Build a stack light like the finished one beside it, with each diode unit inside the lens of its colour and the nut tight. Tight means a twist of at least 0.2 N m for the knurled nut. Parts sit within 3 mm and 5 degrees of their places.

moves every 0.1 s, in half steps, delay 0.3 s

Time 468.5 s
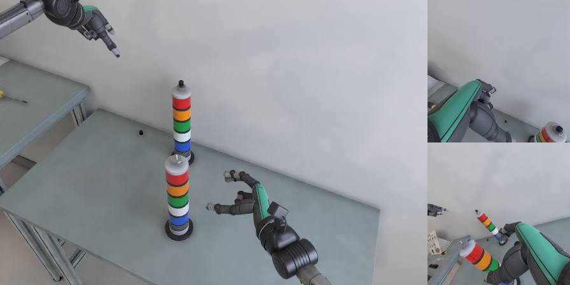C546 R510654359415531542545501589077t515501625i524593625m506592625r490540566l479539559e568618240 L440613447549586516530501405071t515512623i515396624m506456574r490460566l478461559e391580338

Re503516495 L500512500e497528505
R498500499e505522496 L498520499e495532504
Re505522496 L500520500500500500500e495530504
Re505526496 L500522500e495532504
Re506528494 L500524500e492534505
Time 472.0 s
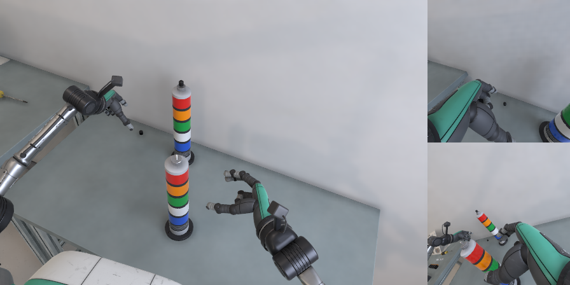C546 R510653359415531543545501589077t515501625i524593625m506592625r490540566l479539559e582673250 L441677448549586516530500405071t515512623i515396624m506456574r490460566l478461559e379665351

Re508532526 L501524498e503550514
Re506526522 L500520500e503542511
Re504520516 L498516499e502532508
R498502499e503516511 L499514497e503528507
Re502512508 L499512497e503526507
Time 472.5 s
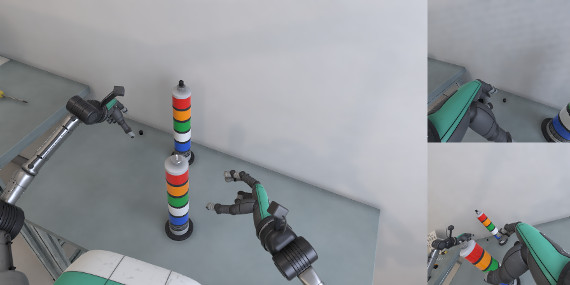C546 R511654359415531542545501589077t515501625i524593625m506592625r490540566l479539559e585681256 L441685448549586516530500405071t515512623i515396624m506456574r490460566l478461559e379679354

L500510500
R502504501e501510505 L500508500e504518505
hold
hold
L500498500
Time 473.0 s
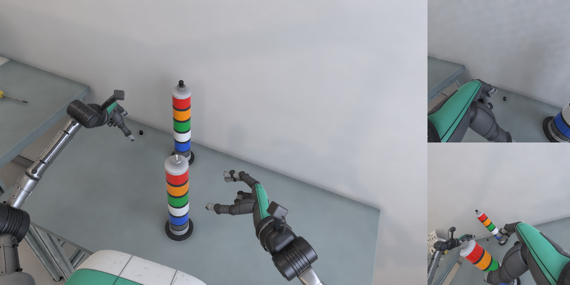C546 R510654359415531542545501589077t515501625i524593625m506592625r490540566l479539559e585685260 L440688448549586516530500405071t515512623i515396624m506456574r490460566l478461559e379686355

hold
R500502500
hold
hold
hold
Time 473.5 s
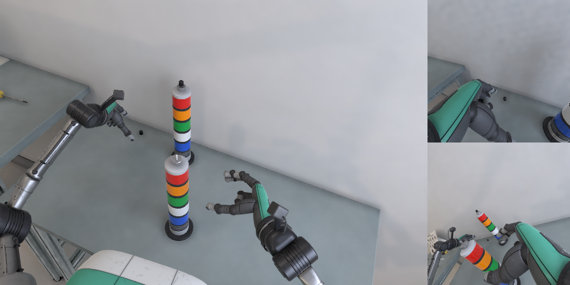C546 R510654359415531542545501589077t515501625i524593625m506592625r490540566l479539559e585685260 L440688448549586516530500405071t515512623i515396624m506456574r490460566l478461559e380688356

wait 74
L500504507t500491502i500503501
L500510516500498500500t500486501i500509501
L500518528500496500500t500484501i500512501
L499524537500494500500t500488500i500509500
L499532548502492501500t500488500i500505498
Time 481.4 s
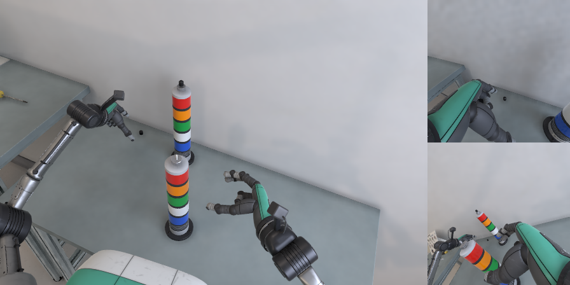C546 R510654359415531542545501589077t515501625i524593625m506592625r490540566l479539559e585686260 L440689448549586516530500405069t515510623i515397624m506456574r490460566l478461559e380688356

L499538556502492501500t500487500i500507499
L499542560501492498500t500488500i500511500
L500542558501492498500t500490500i500513500
L503540549502492501500t500491500i500512500
L506538536502494501500i500511500
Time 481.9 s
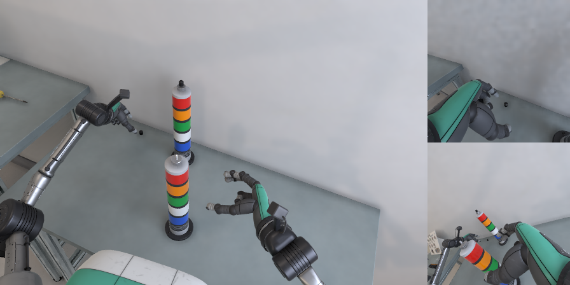C546 R510654359415531542545501589077t515501625i524593625m506592625r490540566l479539559e585686260 L440696459548586518535500406039t515488624i515412625m506456574r490460566l478461559e387689359

L508536526t500499499i500504499
L506534517t500501500i500502500
L504528512t501500500i500502500
L504520509t501494499i501508499m500500499r500500499l501500499
L502510504t500501500i500501500m500500501r499500500l501500500
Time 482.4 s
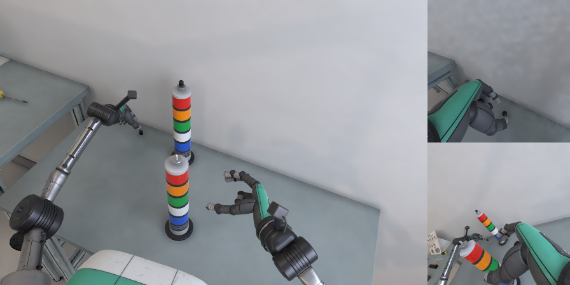C546 R511654359415531542545501589077t515501625i524593625m506592625r490540566l479539559e585686260 L442707471547586520539500408018t515476624i515429625m506456574r490460566l478461559e397690362

Lt500495499i500504499m500500499r500500499
Lt499501501i499498501m500500501r500500501
Lt500497500i500503500m499500500r500499500
L500500500t500493498i501508498m500500498r500499498l500500498
L502504501t500501500i500499500m500500501r500500501l500500501
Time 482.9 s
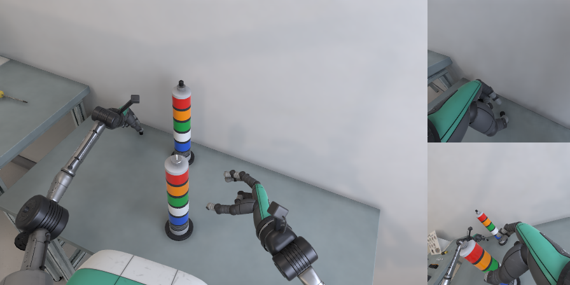C546 R510654359415531542545501589077t515501625i524593625m506592625r490540566l479539559e585686260 L442711473547586521540500408015t515475624i516433625m506457574r490460566l479461559e399691363

L502510501m500500501r500500501l500500501
L502516501
L501518503
L501518503
L500516500
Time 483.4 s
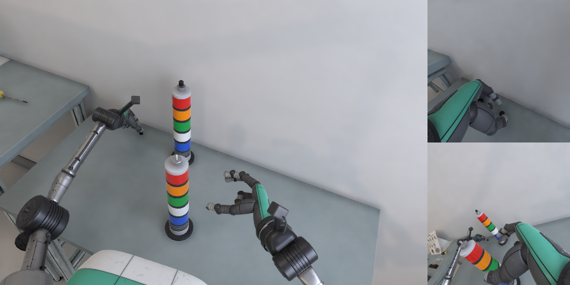C546 R510654359415531542545501589077t515501625i524593625m506592625r490540566l479539559e585686260 L443713473547586521540500408014t515473624i515433625m506457574r490460566l479461560e400692363

L500514500
L498512499
L498508499
L498504499
hold
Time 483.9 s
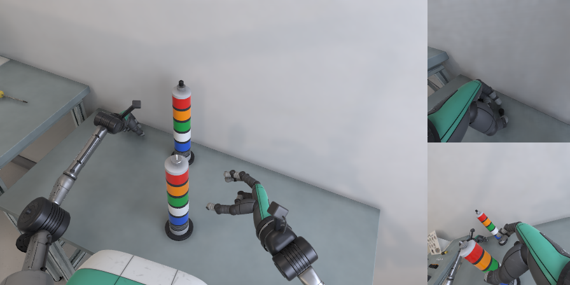C546 R510654359415531542545501589077t515501625i524593625m506592625r490540566l479539559e585686260 L443717474547586521540500408015t515474624i515432625m506457574r490460566l479461560e400694363

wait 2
L501498498
L504498498t500497500i500502500
Lt500495500i500504500
Li500504500
Lt500496500i500505500
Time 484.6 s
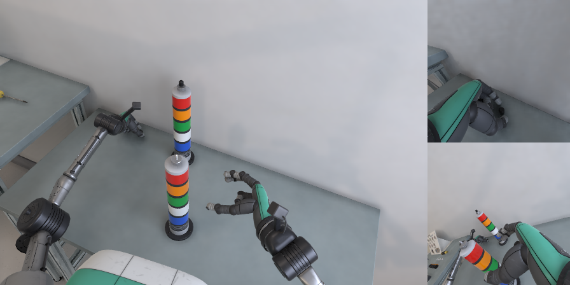C546 R510654359415531542545501589077t515501625i524593625m506592625r490540566l479539559e585686260 L443718474547586521540500408015t515474624i515432625m506457574r490460566l479461560e400694362

Lt500497500i500505500
Lt500497500i500505500
Lt500497500i501505500
Lt500496500i501505500
Lt500499500i500502500
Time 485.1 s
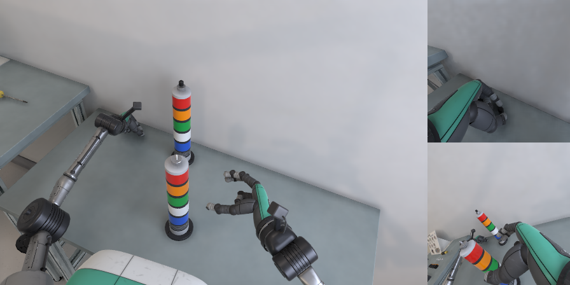C546 R510654359415531542545501589077t515501625i524593625m506592625r490540566l479539559e585686260 L443718473547586521540500408006t515468624i516438626m506457574r490460566l479461560e400694362

Lt500495498i500506498m500500499r500500499l500500499
Lt501491497i501510496m500500497r500500497l500500497
Lt501490497l501500497
Lt501489497i502509497m500500497r500500497
Lm500500497r500500497l501499498
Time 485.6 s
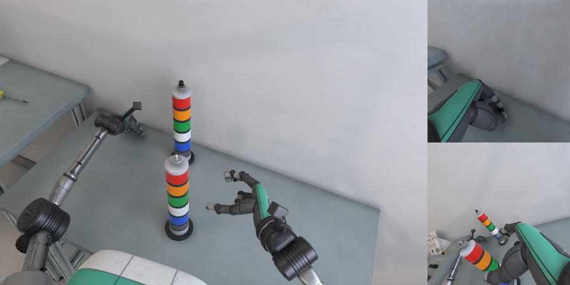C546 R510654359415531542545501589077t515501625i524593625m506592625r490540566l479539559e585686260 L443718473547586521540500408003t515467624i516442626m506457574r490460566l479461560e400694362

L500496500m500500497l500500498
L500494500m500500497r500500497l500500498
L500488500m500500497r500500497l500500498
L500484500
L500482500t501493498i500506498m500500497r500499497l500499498
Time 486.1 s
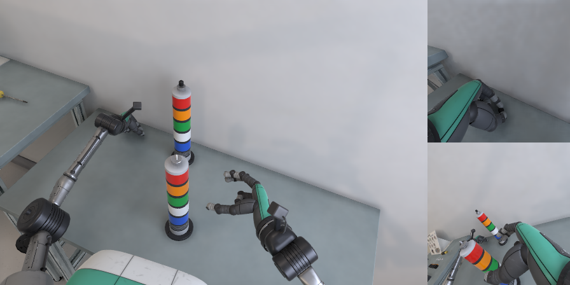C546 R510654359415531542545501589077t515501625i524593625m506592625r490540566l479539559e585686260 L443718473547586521540500408002t515466624i517443625m506456569r490460561l479460556e400694362

L498482499t501496499i499504499m500499498r500499499
L498482499i500504499m500499500r499498500l500499500
L498482499m500500502r499499501l500500501
Lr500500502
hold
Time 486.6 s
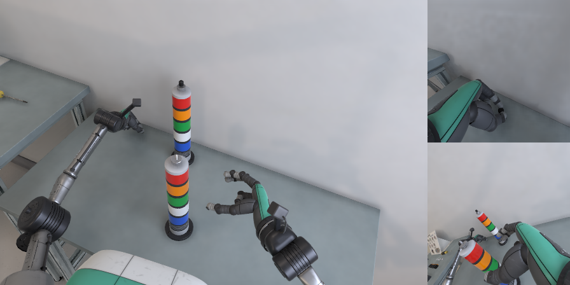C546 R510654359415531542545501589077t515501625i524593625m506592625r490540566l479539559e585686260 L443715474547586521540500408002t515466624i516442626m506456565r490459558l479459553e400693363

hold
L497488493
L491476488
L487464478
L488456469
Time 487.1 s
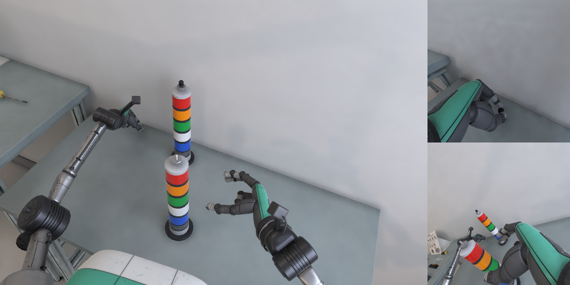C546 R510654359415531542545501589077t515501625i524593625m506592625r490540566l479539559e585686260 L443713473547586521540500408003t515466624i516442626m506456567r490459560l478459554e400692363

L492444458500506500500t501495499m500500501l500500501
L499434448500514500500t502494499i501507498e454486487
L504430439500518500500t501493498m500500499r500499499l501500500
L506430436498520499500t501492497i501508497m500500498r500499498l500500498
L508426437498520499500t501490497i501509497m500500497r500499497l500499498
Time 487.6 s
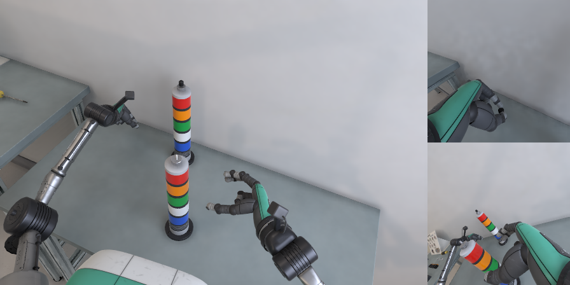C546 R510654359415531542545501589077t515501625i524593625m506592625r490540566l479539559e585686260 L441701466547586520537501407003t515466624i516442626m506456567r490459560l478459554e393691361

L508426437498520499500i501510497l500499498
L510428436500518500500m500499498r499499498
L514430438500518500500t501490497m500499498
L518432439497520501500l500500499
L522432436497520501500
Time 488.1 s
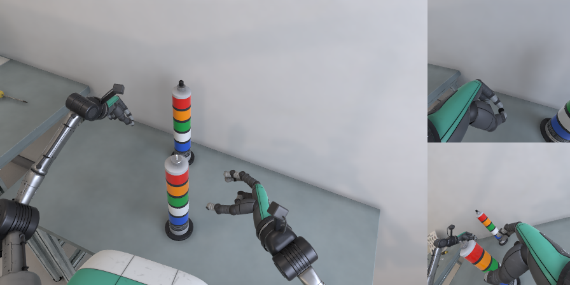C546 R510654359415531542545501589077t515501625i524593625m506592625r490540566l479539559e585686260 L442683449550586512522501402002t516466624i516443626m506456565r490457557l478459552e384687358

L527436435500520500500e498476499
L526438437500518500500
L528440438498518499500
L534444436498518499500
L538446437500518500500t501491497i502508497
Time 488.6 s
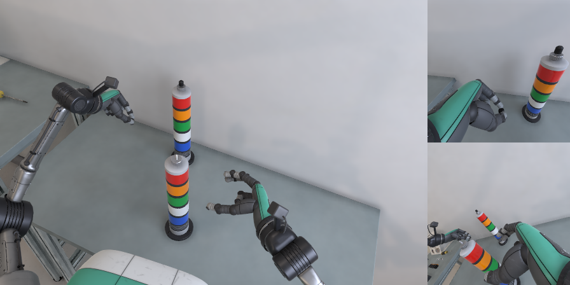C546 R511654359415531542545501589077t515501625i524593625m506592625r490540566l479539559e585686260 L447667434551586504507501400002t516466624i516443626m506455563r490457556l478458551e382682357

L541446436500518500500t501494498i501505498
L541446436498518499500t500495499i500503499m500501502r500501501l501500502
L544446435498518499500m500501503r500501502l501501503
L543446440500518500500i500505499m500501503r500501503
L543444440500518500500t501496499m500500502
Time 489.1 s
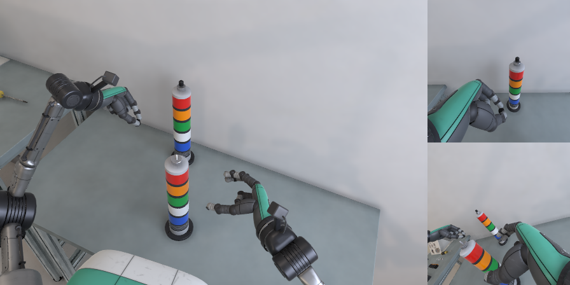C546 R510654359415531542545501589077t515501625i524593625m506592625r490540566l479539559e585686260 L456651415551586496490501401003t516466624i516443626m506455563r490457556l478458551e386677359

L543446440500518500500i501505498
L546448439500518500500m500500501l500500501e533460503
L546448439500516500500t500495499e522450494
Re499498497 L544448438498516499500
L544454435500518500500e525458494
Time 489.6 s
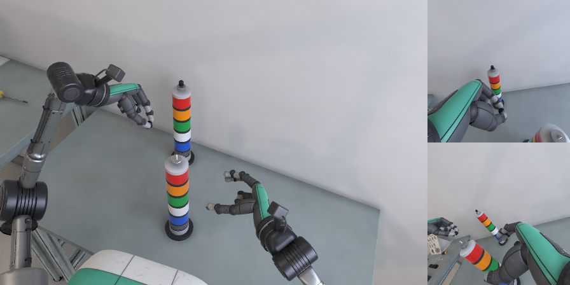C546 R510654359415531542545501589077t515501625i524593625m506592625r490540566l479539559e585686260 L467637398550586487474501404002t516467624i516443626m507456567r490458559l479459554e395670361

Re502508504 L545482445499516502500t501494498e513472494
L539496454501512498500
L529526466498508499500
L524528472498508499500t500495499
L519530476
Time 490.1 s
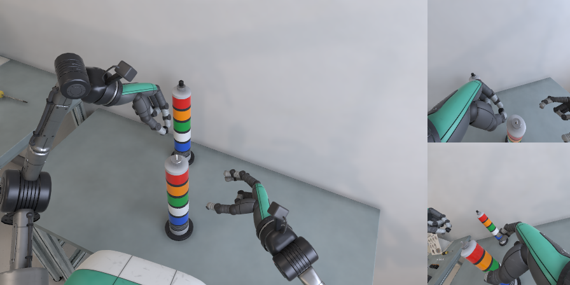C546 R510654359415531542545501589077t515501625i524593625m506592625r490540566l479539559e585685259 L479627382547586480460501408002t515466624i516442625m507456567r490458560l478459554e401658360

L515526483500504500500
L510518492
L504510498
hold
hold
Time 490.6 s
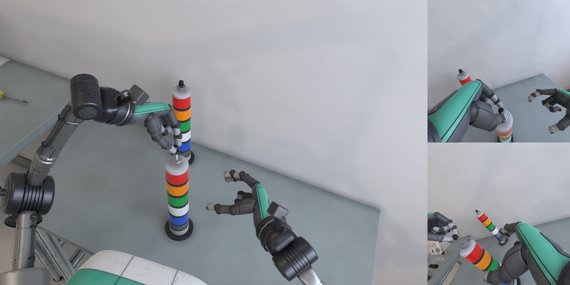C546 R510654359415531542545501589077t515501625i524593625m506592625r490540566l479539559e585685260 L484635376546586478455500410002t515466625i516442625m507456567r490458560l478459554e401662361

hold
L500500500496500500500
L500502500490500501500
L500504500488500504500
L499506502488500504500
L499504502489500503500
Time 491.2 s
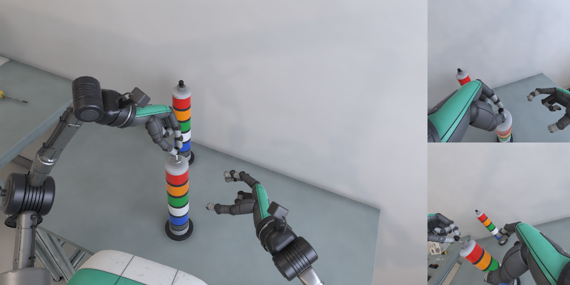C546 R510654359415531542545501589077t515501625i524593625m506592625r490540566l479539559e585686260 L484636375546586477455499410002t515466625i516442625m507456567r490458560l478459554e401663361

L497504501492500502500
Lt502495498i500503499r500500501
hold
hold
hold
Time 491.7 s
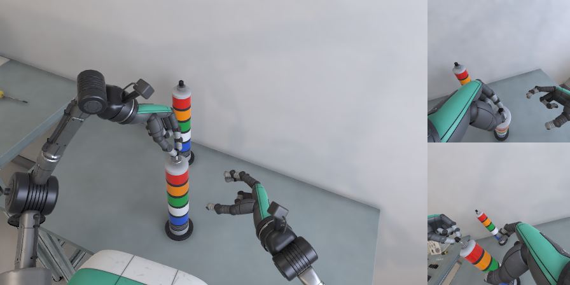C546 R510654359415531542545501589077t515501625i524593625m506592625r490540566l479539559e585686260 L484637376543584468456489411002t515466625i516442625m507456567r490458560l478459554e403663361

hold
L502500501
hold
hold
L500502500t500496499i501505499
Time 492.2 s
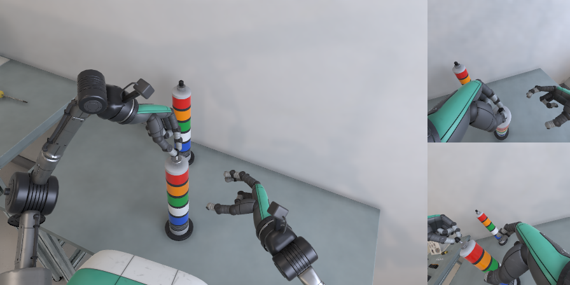C546 R510654359415531542545501589077t515501625i524593625m506592625r490540566l479539559e585686260 L484637376543584468456489411002t516466624i516442625m507456567r490458560l478459555e403663361

hold
L500502500
L501502498
L501504498
L500504500
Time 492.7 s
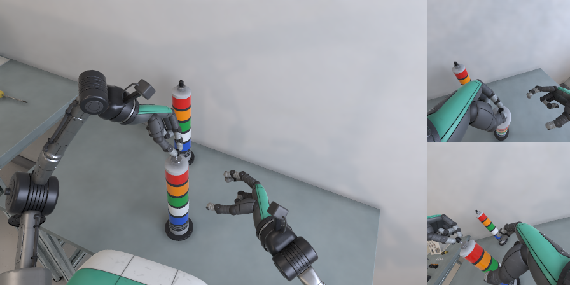C546 R510654359415531542545501589077t515501625i524593625m506592625r490540566l479539559e585686260 L484638376543584468456489411002t516466624i516442626m507456567r490458560l478459555e403663362

hold
L500502500
hold
hold
hold
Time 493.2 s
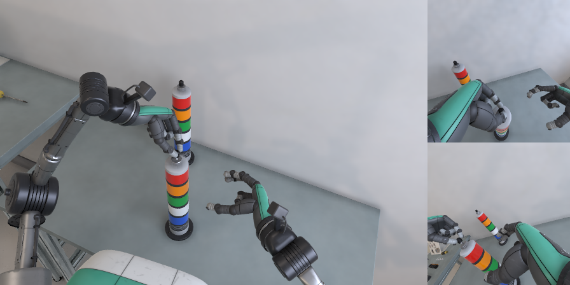C546 R510654359415531542545501589077t515501625i524593625m506592625r490540566l479539559e585686260 L484638376543584468456489411002t516466624i516442626m507456567r490458560l478459555e402664362

L498500499
hold
L497502498
hold
L499504497
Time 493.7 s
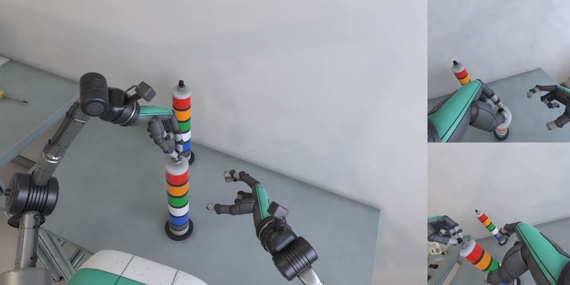C546 R510654359415531542545501589077t515501625i524593625m506592625r490540566l479539559e585686260 L484639376543584468456489411002t516466624i516442626m507456567r490458560l478459555e402664362

L501504498
L501504498
L500504500t499496499
hold
L500504500t499495499i500505498r500500499e492498498
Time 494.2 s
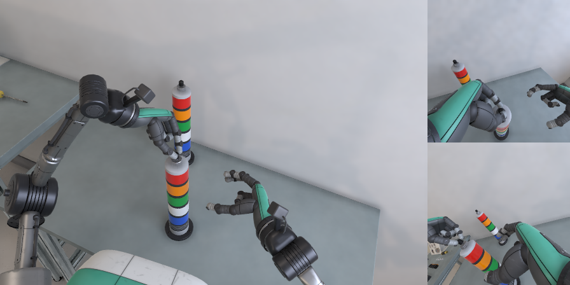C546 R510654359415531542545501589077t515501625i524593625m506592625r490540566l479539559e585686260 L484640376543584468456489411001t516465624i516443626m507456567r490458560l478459555e402665362

Lt500494499i501506498m500500499r500500498l500500499
Lt500493498i501507498m500500498l500500498
Lt499492498i501508498m500500497r500499497l500499498
L500504500t499491497i501509497l501499498
Lt499489497i501511496m500499498
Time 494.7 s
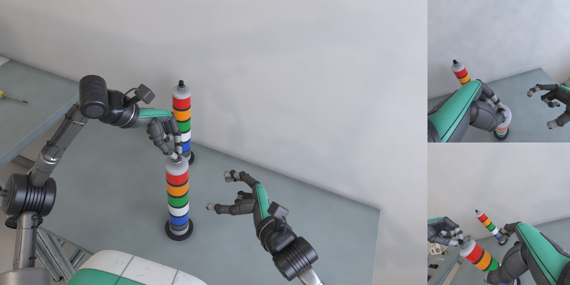C546 R510654359415531542545501589077t515501625i524593625m506592625r490540566l479539559e585685260 L484640376543584468456489411001t516465624i516443625m507456567r490458560l478460554e401664361

L500506500t499487496i502513495l500500499
Lr500500499
L500508500m500500499
hold
L502510501
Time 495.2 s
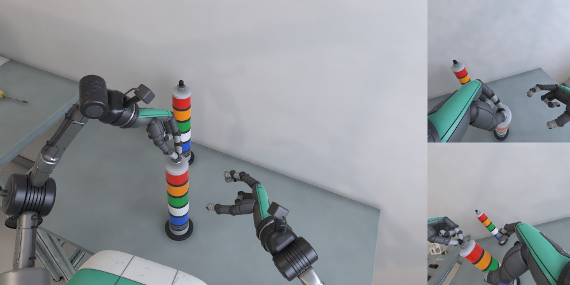C546 R511654359415531542545501589077t515501625i524593625m506592625r490540566l479539559e585685260 L484640376544584468456489411000t517465624i516444625m507455564r490457557l478459552e401664361

hold
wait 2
L502506501t498489496i502511496
L502504501
L502502501t498490497i501509497
hold
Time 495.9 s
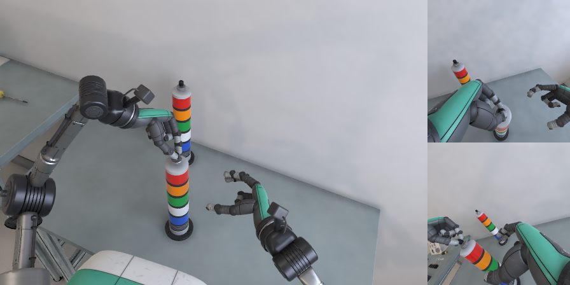C546 R510654359415531542545501589077t515501625i524593625m506592625r490540566l479539559e585685260 L484640376544584468456489411000t517465624i516444625m507455563r490457556l478459551e401665361

L499500502t499490497
L499498502i501508497
hold
hold
Lt499494498i501505498
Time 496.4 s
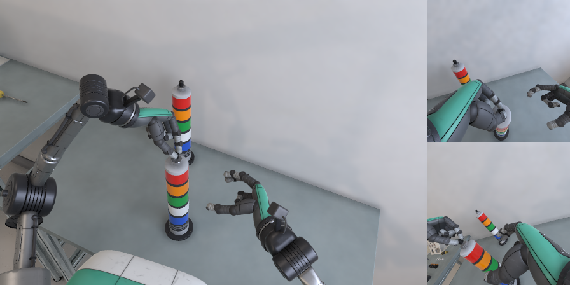C546 R510654359415531542545501589077t515501625i524593625m506592625r490540566l479539559e585686260 L484640376543584468456489411001t516465624i516444625m507455563r490457556l478459551e401664361

Lt500498500i500502500
L502500501t500501500i500499500
Lt500501500i500499500
Lt500501500i500498500
Lt500502500i499497500
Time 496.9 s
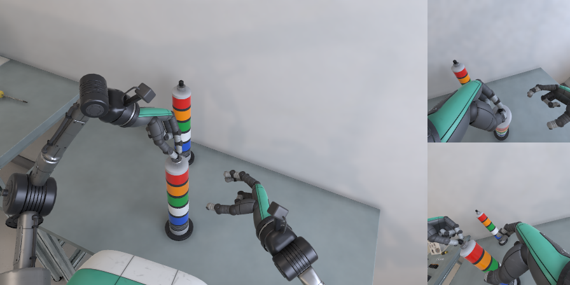C546 R510654359415531542545501589077t515501625i524593625m506592625r490540566l479539559e585685260 L484639376543584468456489411002t515466624i516443625m507455563r490457556l478459551e401664361

Lt500505500i499493500m500500502r500501501l500501501
Lt500512500i499488500r500501504l501501504
Lt500512500i500487500m500501507l501501503
Lt500507500i500491500m500503506r500501507l501501506
Lm500501508
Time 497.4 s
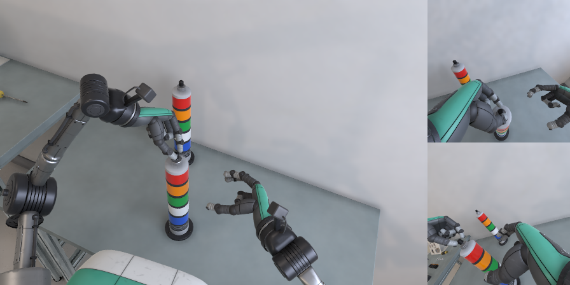C546 R510654359415531542545501589077t515501625i524593625m506592625r490540566l479539559e585685260 L484639376543584468456489411007t516469624i516440625m507455563r490458556l478459551e401664362

Lr500501505l500501504
Lr500500502
Lr500500501
hold
hold
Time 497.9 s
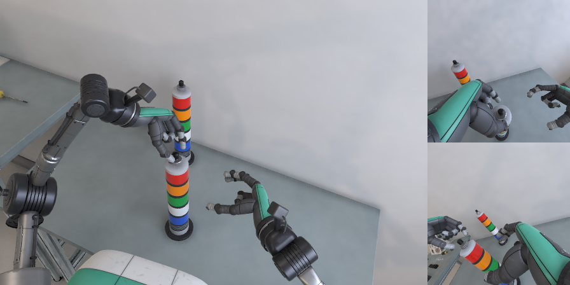C546 R510654359415531542545501589077t515501625i524593625m506592625r490540566l479539559e585685260 L484640376543584468456489411023t515480624i515427625m507457574r490460566l479461559e401664362

R506498494t500495500i500506500m500506500 L492492502
R515496490t500489499i500509500m500511500 L483482506
R521496485t500488498i500509500m500513500 L471474510
R526496480m500508500 L459470515498500499500t500503500i500497500e482484491
R532496475i500504499 L438476521500500493500t500508500i500491500
R535494472t500499500 L422484525502500485500t500513500i500486500
R538494472 L412496526501498479500t500517500i500484500
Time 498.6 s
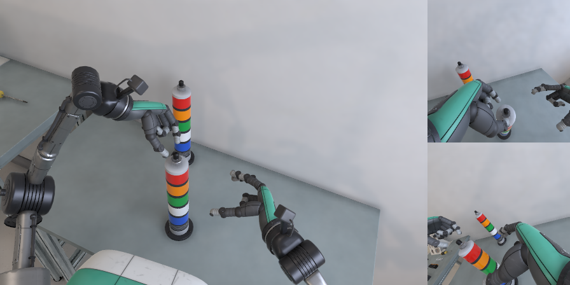C546 R514653357415530542545501589096t515490623i524603625m506605625r490540566l479539559e586686257 L480636378543584468456489411023t515480624i515427625m507456574r490460566l478461559e401663361

R538492472 L410498525501498479500t500518500i500483500
R537494473 L418498521500500484500t500518499i500485499
R533496476 L429496518501500487500t500513498i500488498e450520479
R527498481e501500471 L443498517500500488500
R523498486 L453502516499500490500t500503499
